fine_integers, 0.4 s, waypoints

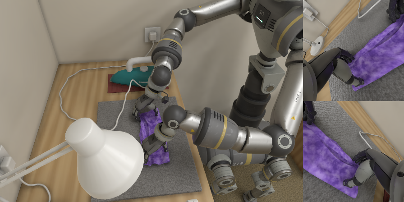R 578 137 934, -24 -1 -97, 97 3 -24, 62, tips 13 2 104, 18 76 105, 3 77 105, -11 77 102, -23 78 91. L 567 314 934, -24 -1 -97, -97 -2 24, 61, tips 13 -2 104, 17 -77 105, 3 -76 105, -11 -77 102, -23 -78 90. Camera 642 781 1633, -9 -72 -69, -99 12 1
57793,13685,93410,-20631,-21313,2610,6165,1265,242,10406,1753,7605,10494,350,7730,10536,-1057,7675,10236,-2302,7818,9056,56735,31426,93408,21140,-20707,-2465,6128,1275,-239,10443,1744,-7659,10510,317,-7596,10532,-1073,-7661,10199,-2333,-7798,9047

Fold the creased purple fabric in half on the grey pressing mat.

58724,13590,93202,-20470,-21326,2726,6369,1272,282,10405,1752,7556,10492,348,8158,10550,-1053,7645,10234,-2294,7833,9054,57864,31430,93183,21217,-20496,-2579,6376,1281,-242,10445,1741,-7700,10501,256,-7960,10534,-1069,-7680,10198,-2319,-7743,9081
